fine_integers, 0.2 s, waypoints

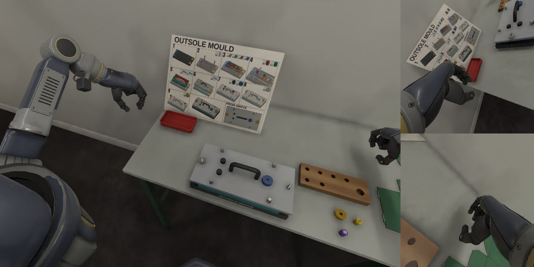R 640 -382 69, -1 0 -100, 98 20 -1, 19, tips 17 23 106, 17 71 107, 6 44 74, -10 40 66, -21 39 60. L 486 401 163, 0 0 -100, -71 71 0, 24, tips 15 -27 125, 23 -66 125, 7 -66 125, -10 -40 66, -21 -39 59. Base. Camera 106 26 606, 60 22 -77, 34 -94 0
63986,-38154,6930,-19808,-24303,24,1924,1679,2296,10647,1688,7087,10736,617,4353,7408,-992,4032,6623,-2112,3891,5962,48561,40070,16335,12005,-29028,49,2375,1493,-2733,12488,2326,-6593,12548,653,-6622,12507,-972,-3984,6576,-2103,-3937,5936,0,0,0

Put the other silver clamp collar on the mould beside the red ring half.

66791,-45066,3245,-20598,-23701,-26,1843,1616,2259,10648,1761,7006,10809,619,4337,7334,-999,4050,6571,-2085,3884,5967,48548,40067,16339,11882,-29073,76,2389,1519,-2662,12483,2324,-6597,12546,650,-6627,12504,-977,-3995,6496,-2150,-3940,5871,39,65,2
